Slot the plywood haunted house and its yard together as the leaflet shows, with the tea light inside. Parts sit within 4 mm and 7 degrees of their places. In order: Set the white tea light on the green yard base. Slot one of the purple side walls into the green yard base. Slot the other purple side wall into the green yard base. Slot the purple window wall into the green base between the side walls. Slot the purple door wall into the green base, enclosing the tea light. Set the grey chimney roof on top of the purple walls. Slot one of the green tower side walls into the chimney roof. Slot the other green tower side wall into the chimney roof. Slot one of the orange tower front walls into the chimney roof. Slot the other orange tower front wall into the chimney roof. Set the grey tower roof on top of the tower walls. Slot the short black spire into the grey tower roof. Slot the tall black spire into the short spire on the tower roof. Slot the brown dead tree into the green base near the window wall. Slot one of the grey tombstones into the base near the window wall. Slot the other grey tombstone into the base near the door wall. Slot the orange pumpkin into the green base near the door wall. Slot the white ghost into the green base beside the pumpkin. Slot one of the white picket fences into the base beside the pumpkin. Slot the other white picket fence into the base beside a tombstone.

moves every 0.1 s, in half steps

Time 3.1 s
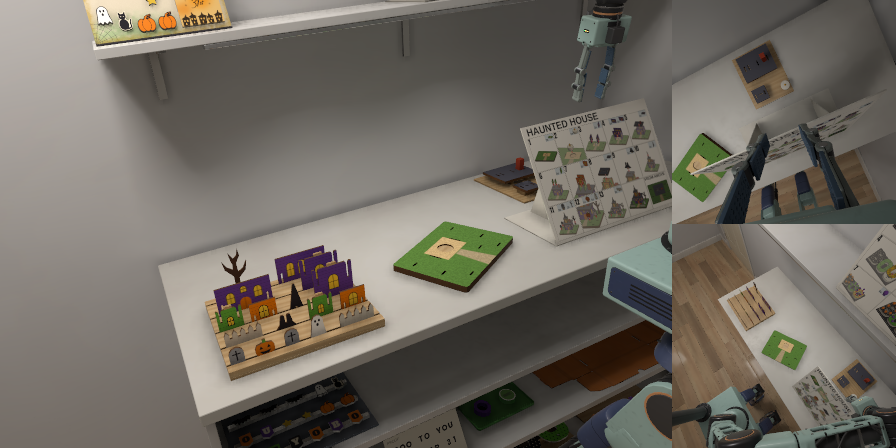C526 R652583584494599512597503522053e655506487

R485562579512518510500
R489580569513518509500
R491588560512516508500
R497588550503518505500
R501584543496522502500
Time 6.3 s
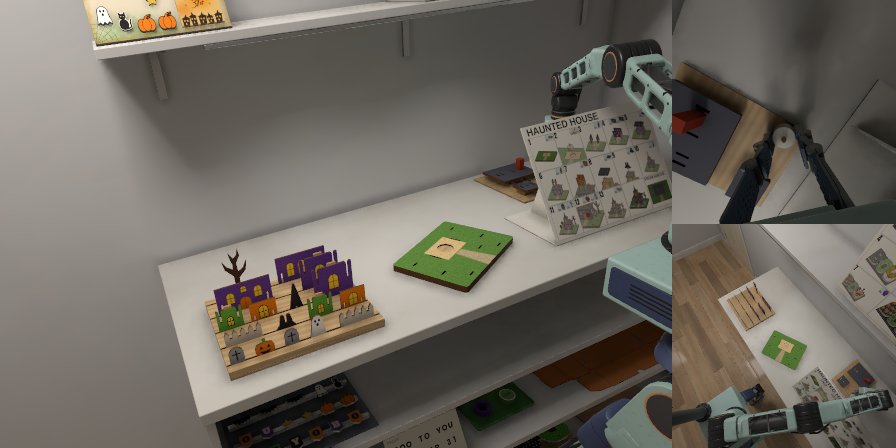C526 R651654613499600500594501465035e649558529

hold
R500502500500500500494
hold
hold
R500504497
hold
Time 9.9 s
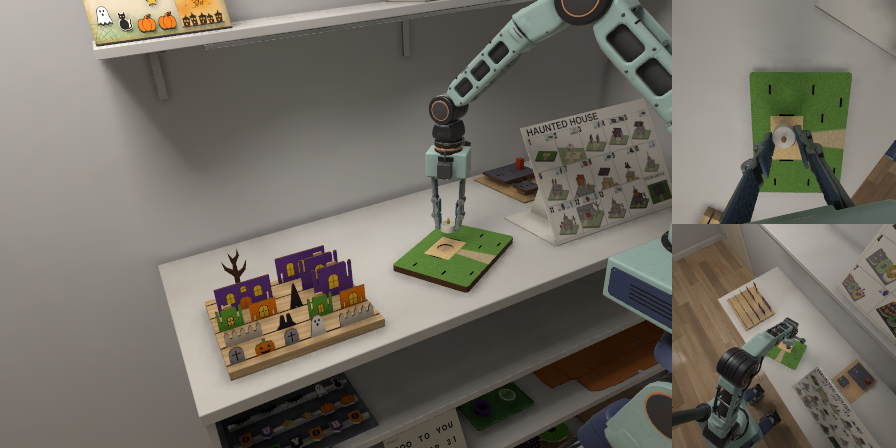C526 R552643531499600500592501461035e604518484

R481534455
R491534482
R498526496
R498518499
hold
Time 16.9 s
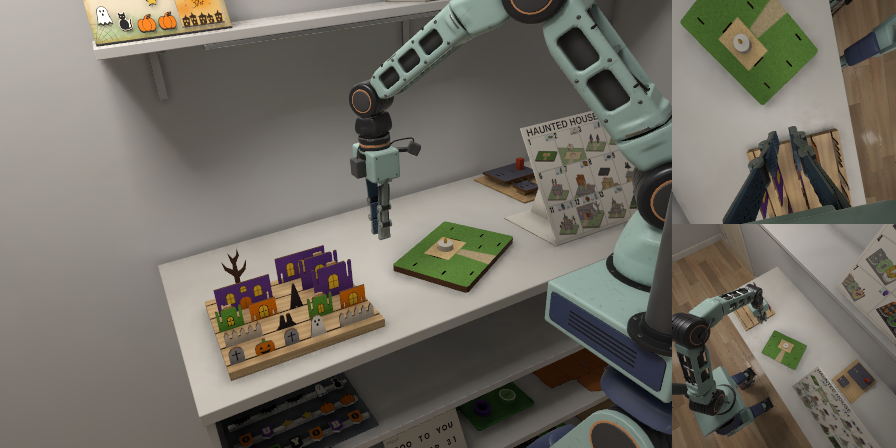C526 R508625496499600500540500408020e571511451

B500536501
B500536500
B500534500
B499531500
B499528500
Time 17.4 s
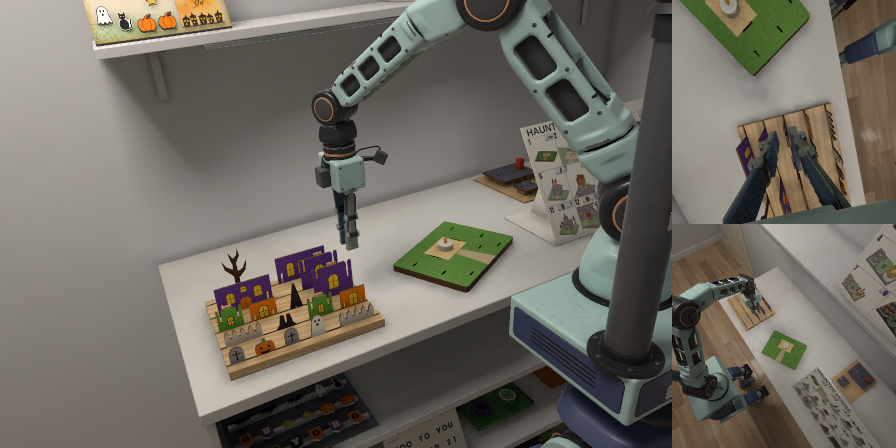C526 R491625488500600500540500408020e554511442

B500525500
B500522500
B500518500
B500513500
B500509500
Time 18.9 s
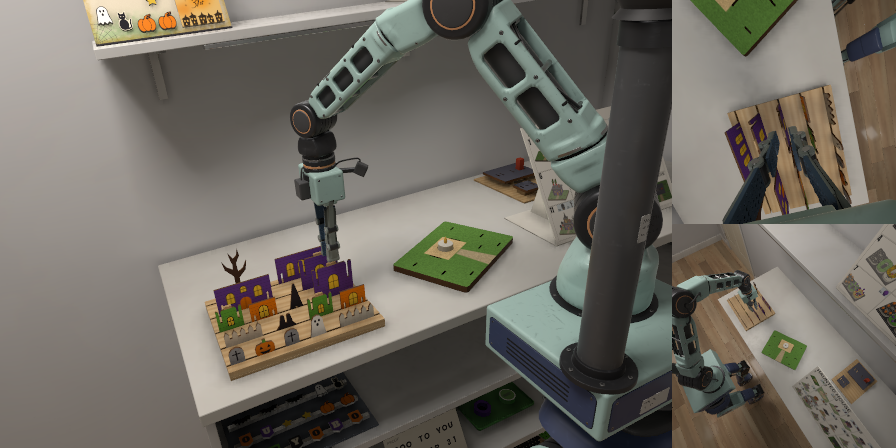C526 R482629484499600500539500408020e541512438

hold
hold
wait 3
R500518500
R498536499
R498546499
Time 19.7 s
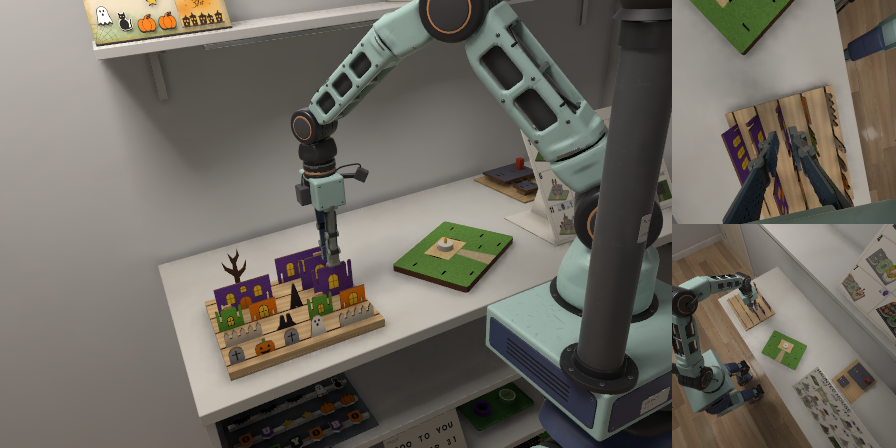C526 R482633484500600500539500408020e540513439

R500540500500500503480
R502528501
R500512500
hold
hold
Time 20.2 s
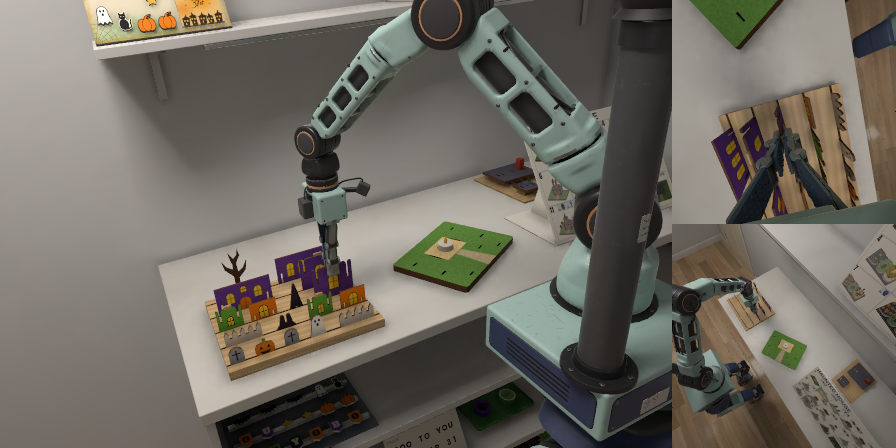C526 R482639484498600500539501408003e538515440

R500502500
hold
hold
hold
R500486500
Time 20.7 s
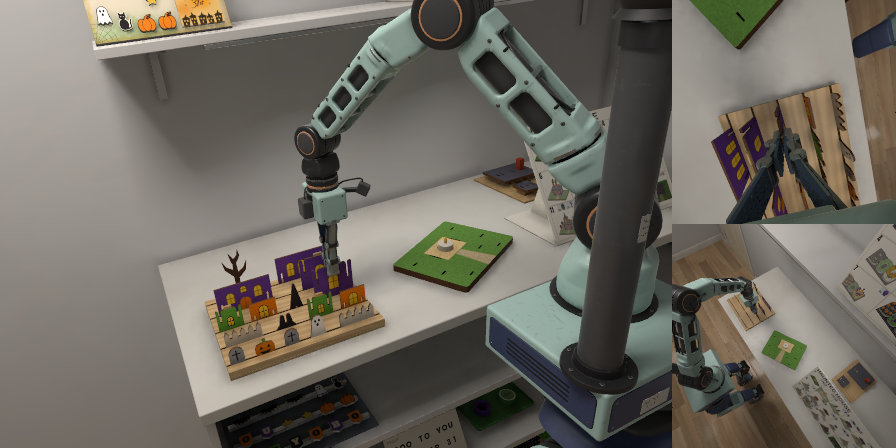C526 R482639484498600500539501408002e538515440

R500472500500496500500
R502470501500486500500
R505478504500476500500
R510482506501468498500
R517482511500464500500
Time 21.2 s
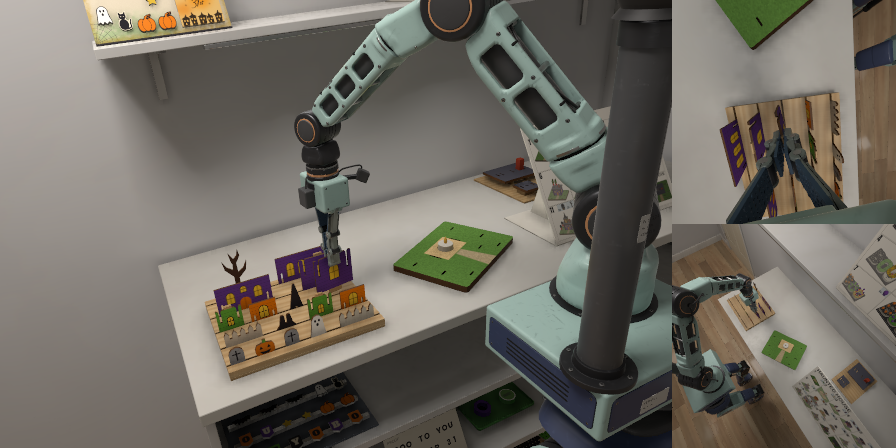C526 R483632485499600500554501416002e542512440

R523482517500464500500
R530486520498464499500
R536486523498464499500
R542484531500466500500
R548484536500466500500
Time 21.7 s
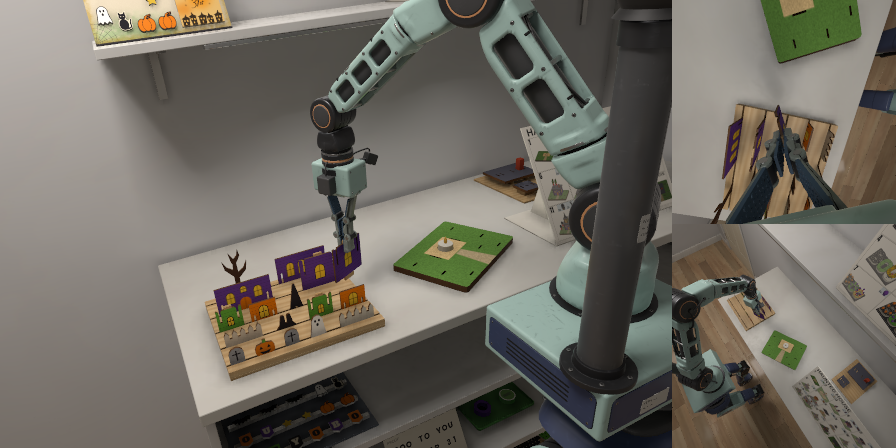C526 R492628491499600500579501439002e549509443

R554486538500464500500
R562488545500464500500
R566488549501464498500
R575490554500464497500
R580490557500464497500
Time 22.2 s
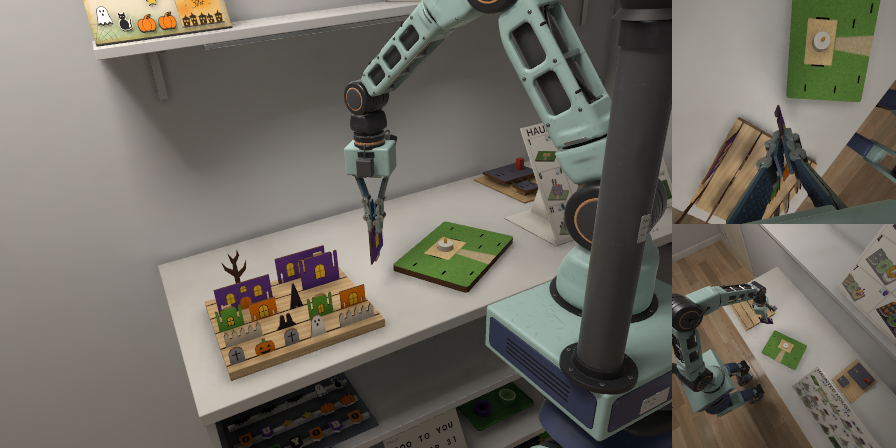C526 R510625503499600499595501470002e558506448

R575492554500468500500
R571494550500470500500
R572494551500468500500
R574496552501466498500
R571498550501464498500
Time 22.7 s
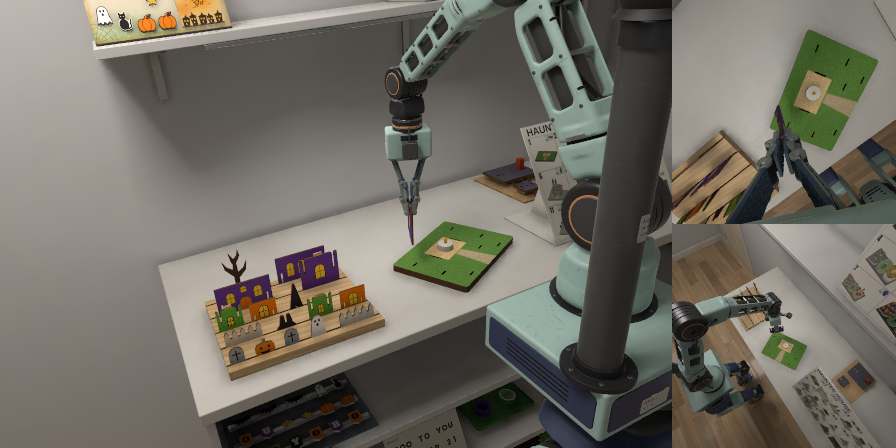C526 R530623517499600499600501501002e567506453

R566498546501464498500
R562500542500464500500
R557504538500464500500
R551508536501464498500
R545508533501464498500
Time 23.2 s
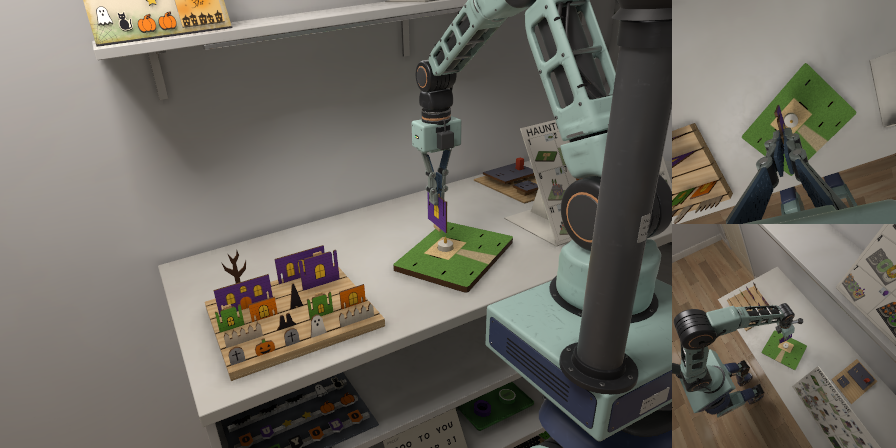C526 R547623528500600499594501535002e574507459

R538510530500464500500
R533512526500464500500
R529516522501464498500
R524518515501464498500
R518522513500464500500
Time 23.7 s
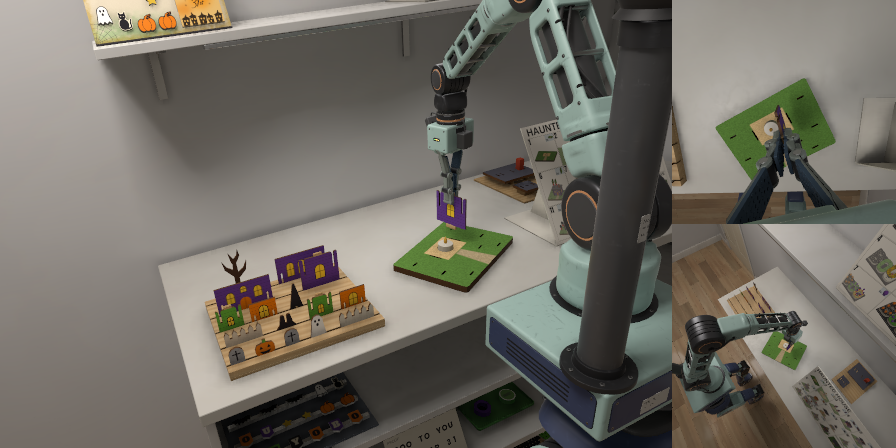C526 R556627535501600499576500565002e578510465

R515522510500468500500
R508524506500476500500
R503524503502486501500
R502520501
R501514498500498500500
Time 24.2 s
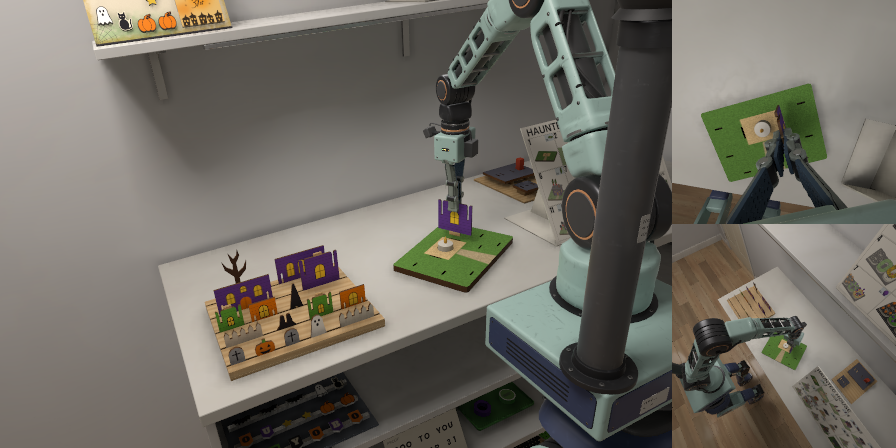C526 R558634536500600499562500578002e580512469

R498508499
hold
hold
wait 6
R501502498
R501504498
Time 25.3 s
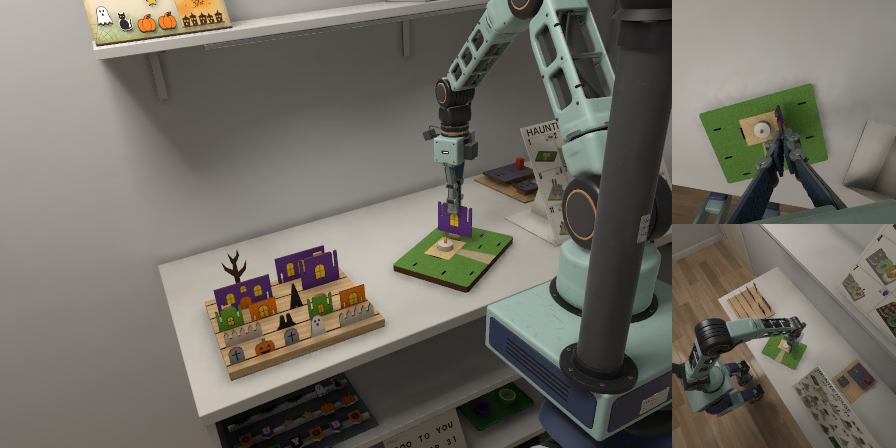C526 R558635536500600499562500579002e580513469

R500506500
R500510500
R500512500
R500512500
R500510500
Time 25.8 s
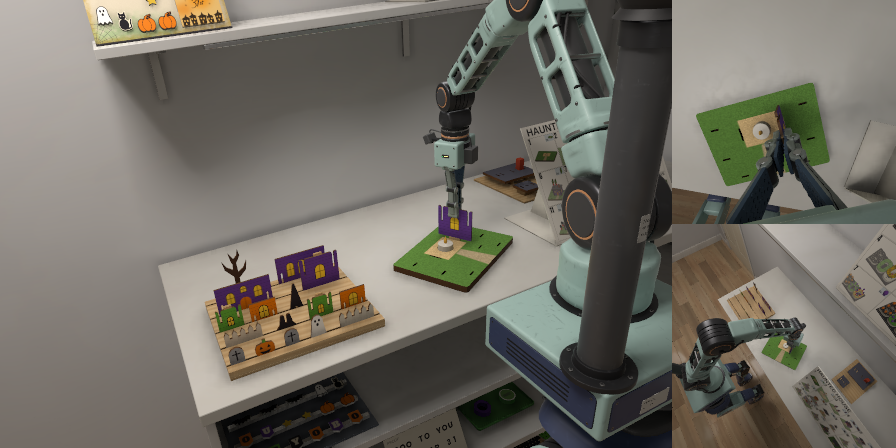C526 R558637536500600499562500579002e579514470

R500512500
R500512500
hold
hold
R500500500
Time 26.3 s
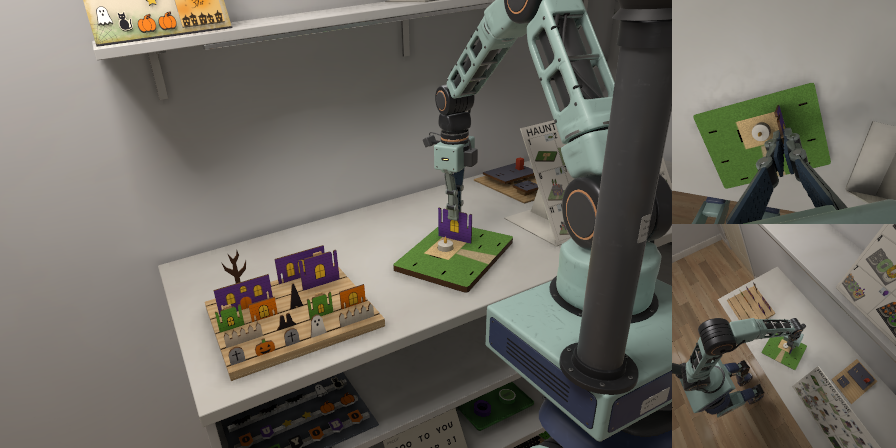C526 R558639536501600499562500579002e579514471

hold
hold
hold
R500500500500500500514
R500500500500500500506
hold
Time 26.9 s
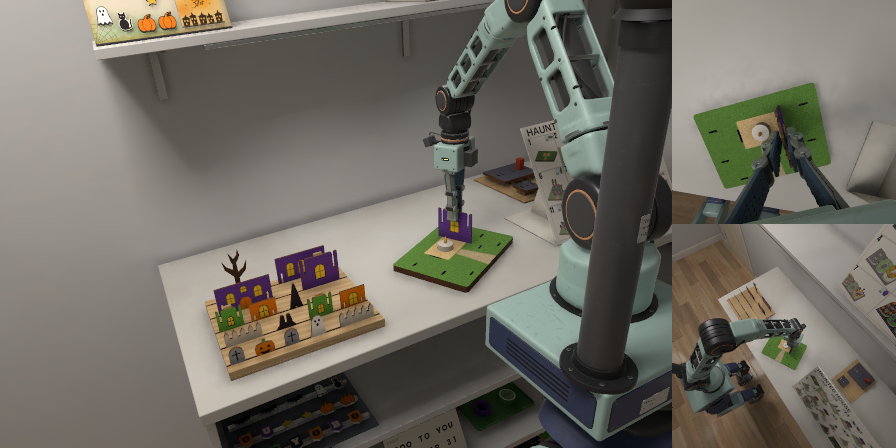C526 R558639536501600499562500579012e579514471

hold
R500496500
R500482500
R502468501
R502462501500502500500
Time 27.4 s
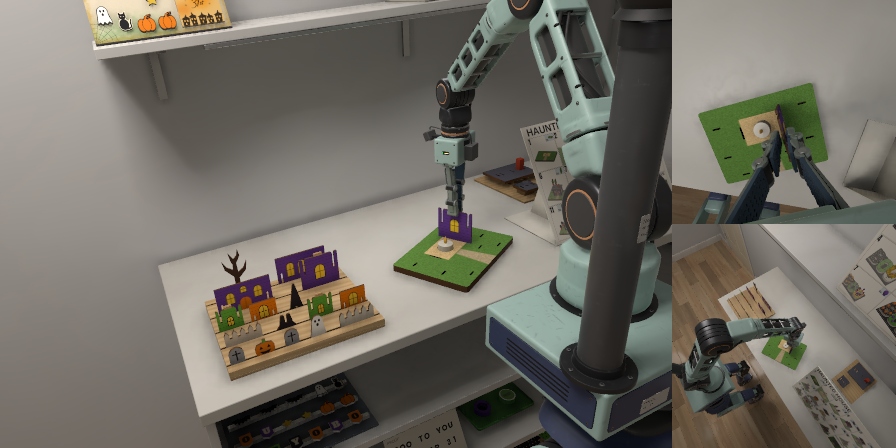C526 R559634536500600499562500578012e580513469

R497464500500508500508
R494476498500520500500
R491488495500532500500
R487492491500536500500
R479492487498538499500
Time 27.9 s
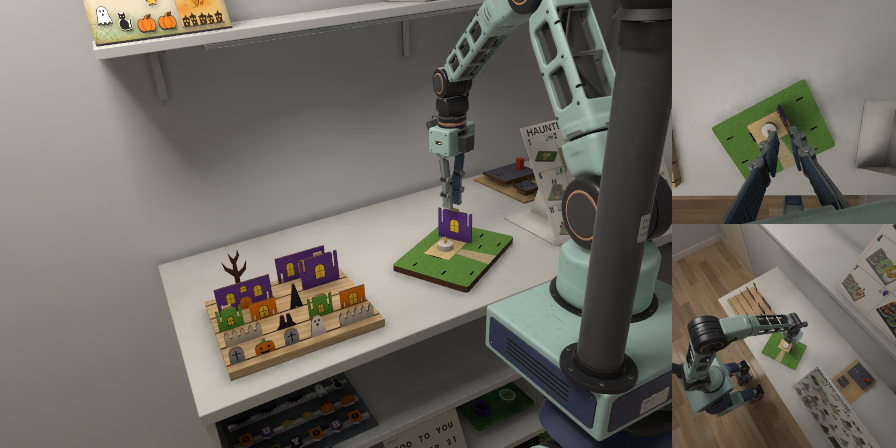C526 R556629535500600499579500561020e578510465

R472494487498538499500
R463494485500536500500
R457494479500536500500
R451492474500536500500
R441492471500538500500
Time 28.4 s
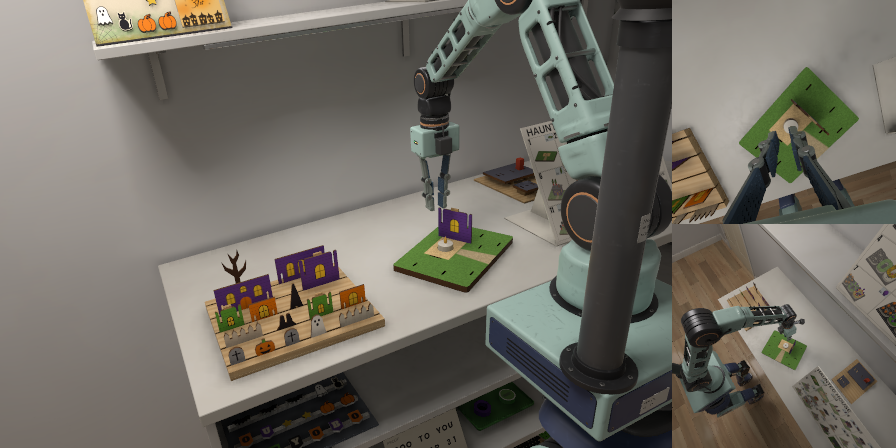C526 R544627529500600499596500529020e572509462

R435494468500538500500
R426494463500536500500
R422494459500536500500
R416494457500536500500
R410496455500536503500
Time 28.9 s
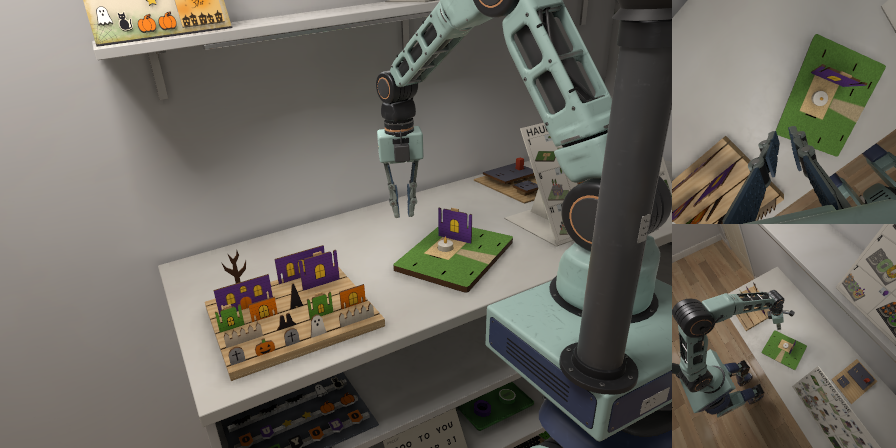C526 R522625519500600499600500494020e563509456

R408496453500534503500
R411496456500534500500
R414496456500536500500
R414496456499536502500
R422498459499536502500
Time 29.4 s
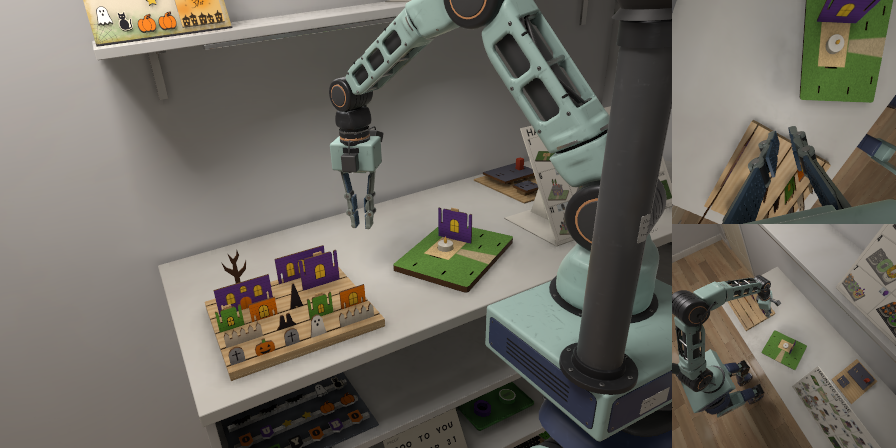C526 R498624507499600499592500461020e552511451

R428500465500538500500
R435500468500536500500
R439500469502536501500
R448502474502538501500
R454504477499538502500
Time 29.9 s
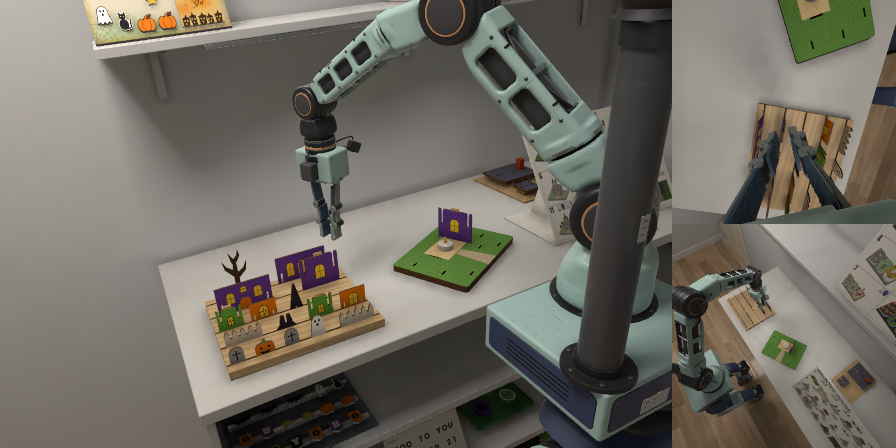C526 R482624499500600500572500431020e542515446

R463504482499536502500
R470504485502536501500
R476504488502536501500
R484508491500536500500
R491512495500528500500
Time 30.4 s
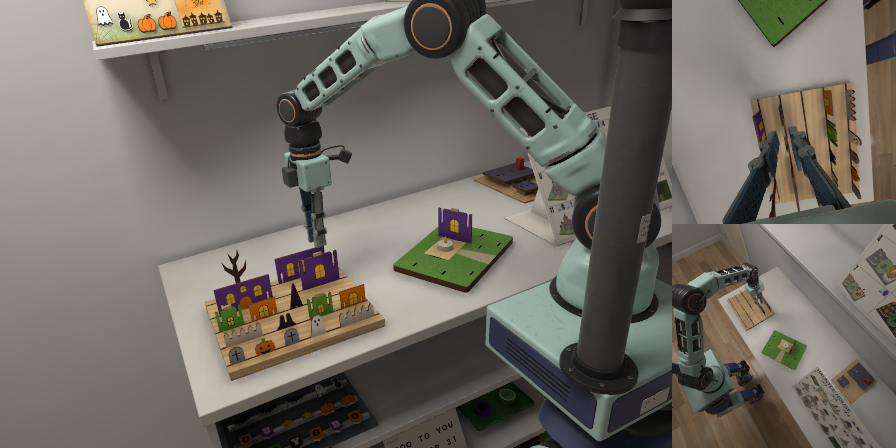C526 R475626496499600500545500411020e536518444

R496512499500520500500
R498512499
R499512502
R500508500
hold
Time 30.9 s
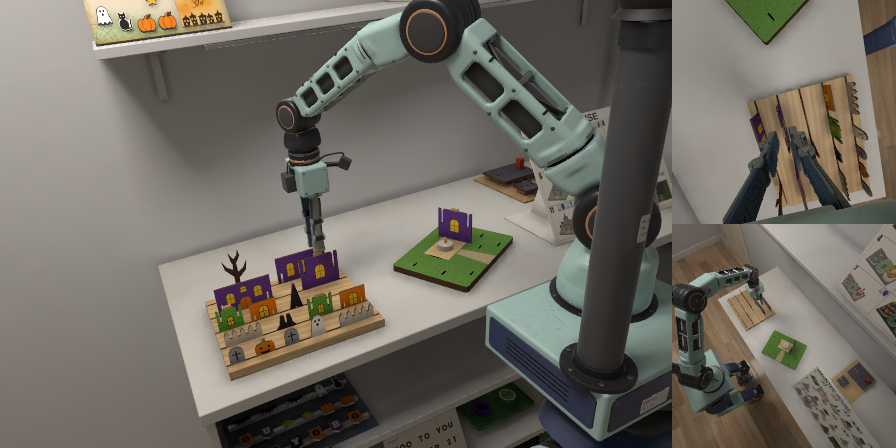C526 R475629496499600500540500408020e534519443

R500500500
hold
hold
R500504500
R502518501
R502534501499502502500
